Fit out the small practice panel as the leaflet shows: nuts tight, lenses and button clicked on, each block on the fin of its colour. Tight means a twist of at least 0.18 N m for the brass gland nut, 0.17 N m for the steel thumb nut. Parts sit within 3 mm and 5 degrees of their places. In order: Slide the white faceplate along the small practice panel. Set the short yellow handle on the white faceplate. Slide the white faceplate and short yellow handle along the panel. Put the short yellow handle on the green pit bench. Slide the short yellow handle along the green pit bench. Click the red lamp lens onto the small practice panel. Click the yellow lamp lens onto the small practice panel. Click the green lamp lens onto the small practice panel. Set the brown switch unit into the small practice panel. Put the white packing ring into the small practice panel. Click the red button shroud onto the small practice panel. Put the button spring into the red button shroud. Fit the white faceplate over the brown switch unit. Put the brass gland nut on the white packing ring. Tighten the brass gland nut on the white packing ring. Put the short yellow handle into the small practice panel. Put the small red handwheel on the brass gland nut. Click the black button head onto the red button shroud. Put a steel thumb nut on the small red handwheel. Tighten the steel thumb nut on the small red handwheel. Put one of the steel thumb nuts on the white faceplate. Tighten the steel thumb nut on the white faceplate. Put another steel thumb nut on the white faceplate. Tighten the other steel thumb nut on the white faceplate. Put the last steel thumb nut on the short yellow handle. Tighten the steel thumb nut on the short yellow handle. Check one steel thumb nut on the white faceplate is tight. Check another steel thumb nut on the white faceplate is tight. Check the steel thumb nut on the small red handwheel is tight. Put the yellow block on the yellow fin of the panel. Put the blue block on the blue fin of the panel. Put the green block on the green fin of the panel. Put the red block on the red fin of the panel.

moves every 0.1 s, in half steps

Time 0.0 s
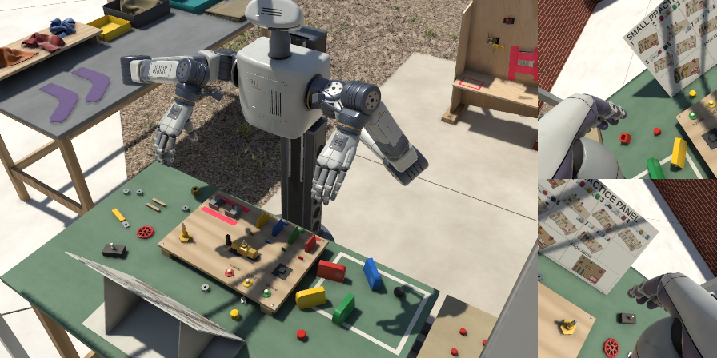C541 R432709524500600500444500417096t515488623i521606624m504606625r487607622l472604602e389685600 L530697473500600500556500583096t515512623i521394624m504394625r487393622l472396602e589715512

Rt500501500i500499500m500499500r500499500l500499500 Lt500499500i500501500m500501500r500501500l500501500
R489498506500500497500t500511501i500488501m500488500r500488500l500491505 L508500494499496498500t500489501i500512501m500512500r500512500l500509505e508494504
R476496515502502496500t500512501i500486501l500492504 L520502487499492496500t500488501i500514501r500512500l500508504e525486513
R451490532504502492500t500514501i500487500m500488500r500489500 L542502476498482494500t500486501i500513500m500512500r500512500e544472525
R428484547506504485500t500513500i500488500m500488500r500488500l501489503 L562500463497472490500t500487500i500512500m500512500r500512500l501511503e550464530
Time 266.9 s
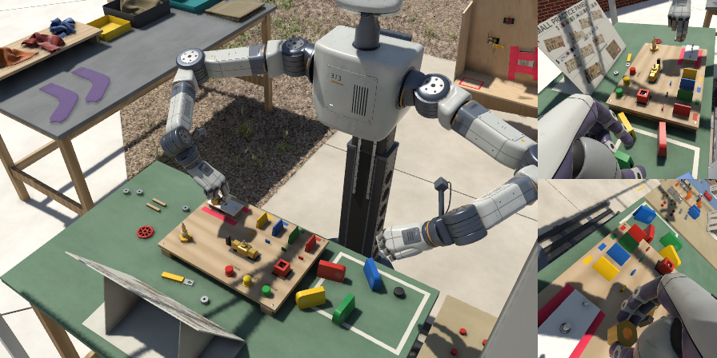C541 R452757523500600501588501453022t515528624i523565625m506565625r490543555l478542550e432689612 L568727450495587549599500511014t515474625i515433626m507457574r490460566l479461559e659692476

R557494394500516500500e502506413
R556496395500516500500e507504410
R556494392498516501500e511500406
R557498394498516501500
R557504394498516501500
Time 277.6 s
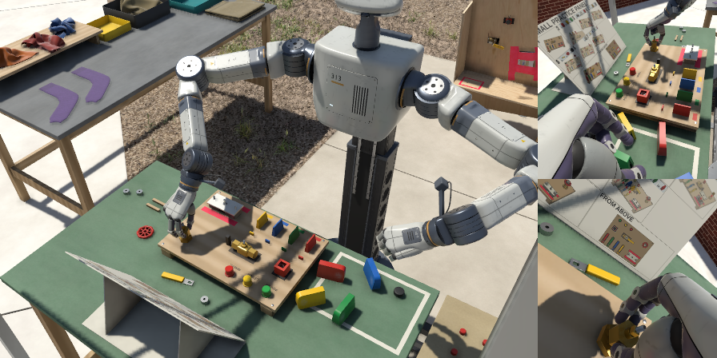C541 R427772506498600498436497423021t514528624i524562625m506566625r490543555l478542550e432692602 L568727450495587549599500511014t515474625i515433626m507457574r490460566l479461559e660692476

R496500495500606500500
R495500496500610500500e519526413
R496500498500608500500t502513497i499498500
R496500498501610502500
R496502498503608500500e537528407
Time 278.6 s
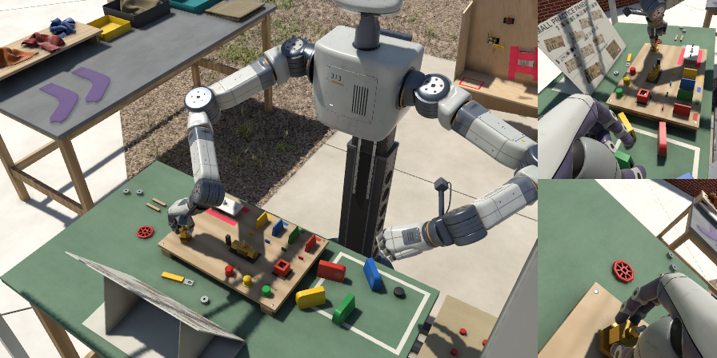C541 R426772506497600501413497549021t514529624i524562625m506566625r490543555l478542550e442703572 L568727450495587549599500511014t515474625i515433626m507457574r490460566l479461559e659692476

hold
Rt503512497i499497499
R500500500499500498500t501506499i500499500m500496499
R500498503496500495500t500499500i500501500m500501500
R501498504t500497500i500502500m500502500
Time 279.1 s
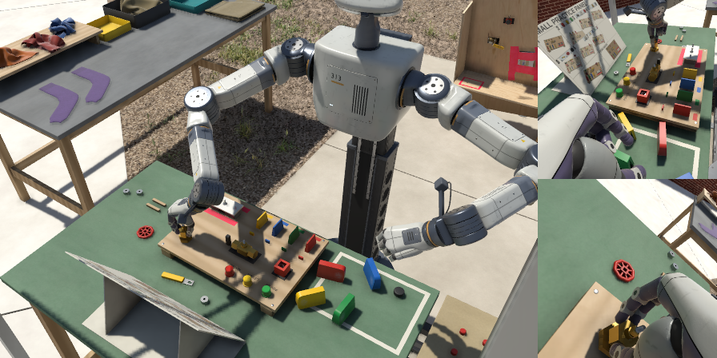C541 R427772506499600500413499549023t514527624i524563625m506567626r490543555l478542550e442703573 L568727450495587549599500511014t515474625i515433626m507457574r490460566l479461559e660692476

Rt500496500i500504500m500504500
R500500503502474499500t500491500i500511500m500509500r500498502l500499502
R500500500502432499500t500493500i500512500m500506500r500499504l500499503e475478547
R500500500500402500500i500508500r500498507l501498506
R498498501500390500500t501499500i500501500l500499503
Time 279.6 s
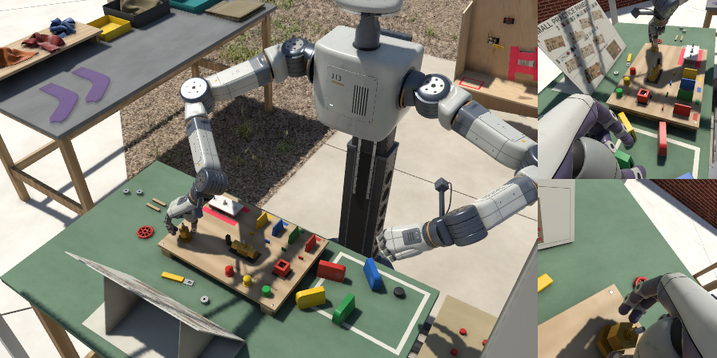C541 R427772506499600500400499504041t514519624i524576625m506574625r490541561l478540555e438699581 L568727450495587549599500511014t515474625i515433626m507457574r490460566l479461559e660692476

R500500503499390498500r500500504e471470590
R500498500499388498500r500500502l500500502
R502498499499388498500r500500502
R500498500500388500500e488470570
R500498500497398500500r500500502l500500502
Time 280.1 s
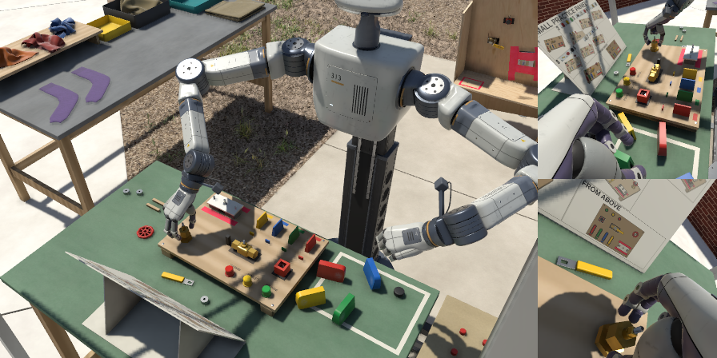C541 R427772507499600501438501421040t515519624i524574625m506574625r490541565l478540557e433693601 L568727450495587549599500511014t515474625i515433626m507457574r490460566l479461559e660692476

R498498501497416500500r500499501e494462525
R500500500499430498500r500499501
R499498498499438498500l501500501
R499498498499442498500l501499501
R497498500498446501500
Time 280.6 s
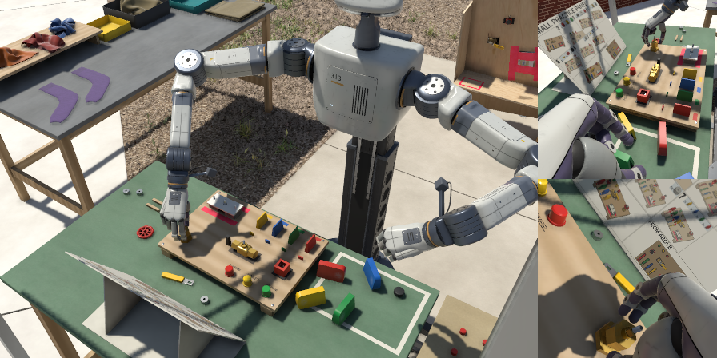C541 R426772507500600500491500400040t515519624i524574625m506574625r490540566l479539560e432686603 L568727450495587549599500511014t515474625i515433626m507457574r490460566l479461559e660692476

R497498500498448501500e502526503
R498500501500446500500e504548502
R500500500500434500500e509570496
R502500499500422500500e513572478
R500502500500412500500
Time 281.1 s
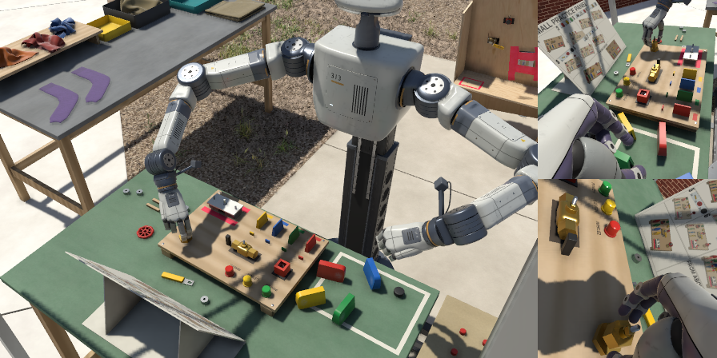C541 R426772507500600500545500410040t515519624i524574625m506574625r490540566l479539560e433697602 L568727450495587549599500511014t515474625i515433626m507457574r490460566l479461559e660692476

R497506500500402500500
R499504498500408500500
R502502499499442498500
hold
R498500501501498502500
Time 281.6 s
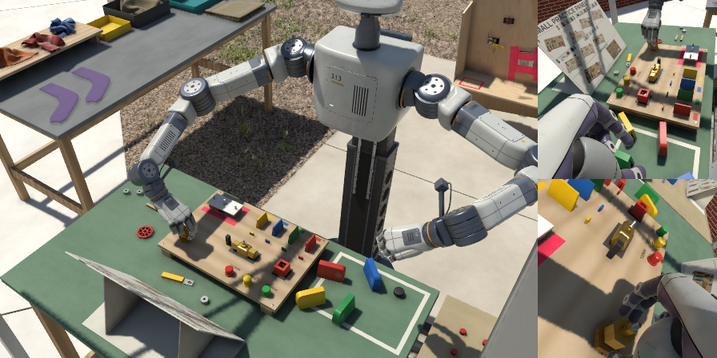C541 R426772506501600499582499443040t515519624i524574625m506574625r490540566l479539560e437703588 L568728450495587549599500511014t515474625i515433626m507457574r490460566l479461559e660692476

hold
Rt500504500i500496500m500496500
Rt500505500i500495500m500495500
R500500500t500505500i500495500m500495500
Rt500504500i500495500m500495500
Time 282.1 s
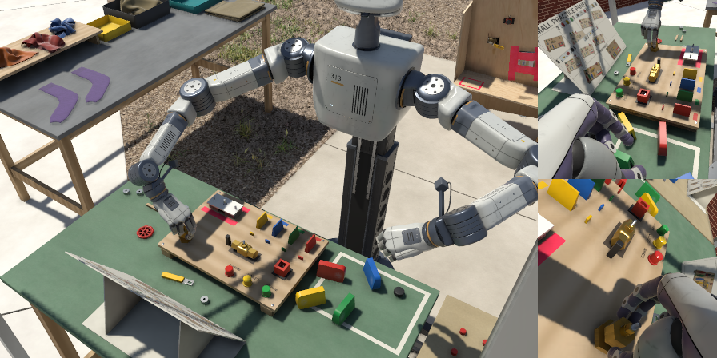C541 R426772506500600500582500443030t515524624i524569625m506569625r490540566l479539560e437703588 L568728450495587549599500511014t515474625i515433626m507457574r490460566l479461559e660692476

Rt500504500i500495500m500495500
Rt500504500i500494500m500495500
Rt500504500i500499500m500499500
Rt500501499i499497499m500498499
Rt500507498i499495498m500496498r500500499l500500499
Rt501513496i499491497m500493497r500500497l500500497
